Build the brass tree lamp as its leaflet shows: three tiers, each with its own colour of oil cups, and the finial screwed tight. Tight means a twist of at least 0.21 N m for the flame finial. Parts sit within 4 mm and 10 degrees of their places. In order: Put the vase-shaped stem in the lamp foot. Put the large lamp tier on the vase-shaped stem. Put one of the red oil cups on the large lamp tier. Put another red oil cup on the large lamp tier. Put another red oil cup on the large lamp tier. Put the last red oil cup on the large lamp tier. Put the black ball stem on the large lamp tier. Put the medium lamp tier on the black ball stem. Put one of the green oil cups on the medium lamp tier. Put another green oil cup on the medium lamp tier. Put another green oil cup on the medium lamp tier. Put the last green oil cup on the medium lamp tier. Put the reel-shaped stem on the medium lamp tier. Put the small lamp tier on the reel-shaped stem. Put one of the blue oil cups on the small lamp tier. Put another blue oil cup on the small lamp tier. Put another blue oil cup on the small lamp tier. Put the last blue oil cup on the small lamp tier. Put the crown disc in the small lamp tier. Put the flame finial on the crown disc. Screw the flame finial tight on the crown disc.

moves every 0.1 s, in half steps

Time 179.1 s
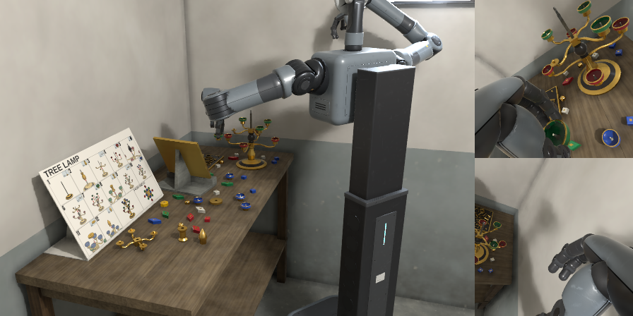C520 R617538772499600500437499577058t517510623i527584624m506584624r487540566e701548735 L476639735500600500490500400032t517477623i526430624m506428624r487458557e481581619

L512470605500508500500
L515470607500508500500
L522474606502508501500
L533478602502508501500
L541484595502506501500
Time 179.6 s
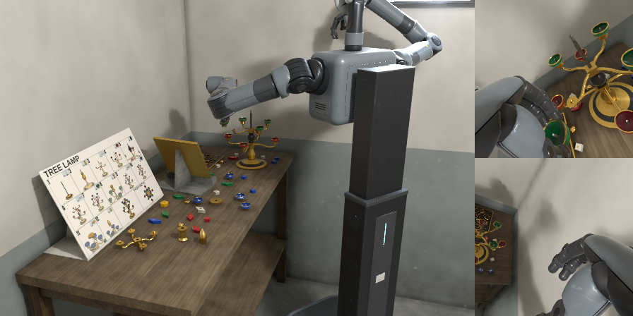C520 R617538772499600500437499577058t517510623i527584624m506584624r487540566e701548735 L483632764500600500482500402032t517477623i526430624m506428624r487458557e483587648

L545490584502506501500
L544498568502506501500
L533508546502504501500
L519516528502502501500
L508512511
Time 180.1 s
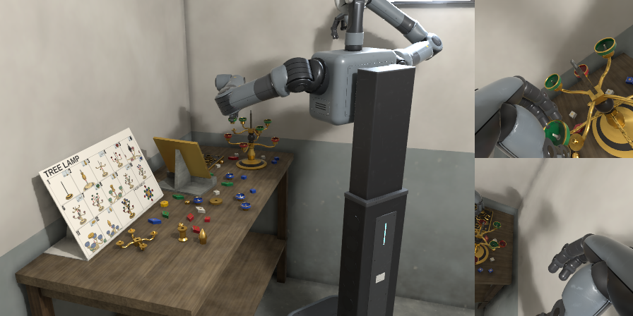C520 R617538772499600500437499577058t517510623i527584624m506584624r487540566e701548735 L492634778500600500478500402031t517477623i526430624m506428624r487458557e489588665

hold
hold
L500498500
L500500500
L504510500
